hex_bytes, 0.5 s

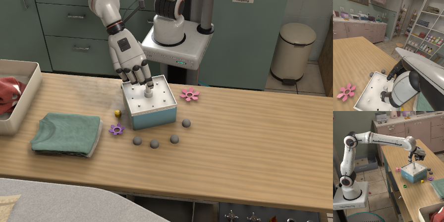R -55 918 1055, 32 94 10, 29 1 -96, 25, tips 21 34 177, 21 99 178, 9 62 105, -14 57 93, -30 55 85. Camera 1087, 1 72 70, 100 -1 0

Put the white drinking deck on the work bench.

71E7F9A888008007FFDF97FD83C7FE7FE7BA802800800800800800800800800800
